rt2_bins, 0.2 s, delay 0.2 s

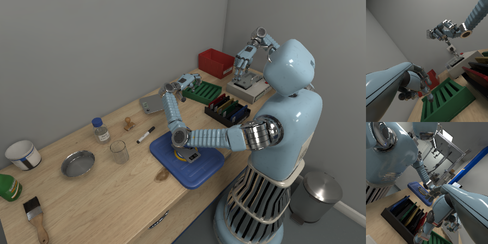R 401 -227 1115, -2 14 -99, -17 97 14, 108, tips 16 23 127, 26 156 127, 7 155 127, -9 63 71, -21 60 63. L 595 -46 1024, 5 -47 -88, -10 88 -47, 31, tips 16 -66 126, 25 -113 127, 7 -113 127, -9 -63 72, -20 -61 63. Camera -133 725 1736, 54 -49 -69, -69 -73 -2

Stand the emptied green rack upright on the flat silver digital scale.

0 128 128 128 128 128 128 0 128 128 128 128 128 128 128 128 128 128 128 128 128 128 128 129 127 128 128 128 128 182 128 128 128 128 128 128 128 128 128 128 128 128 128 128 128
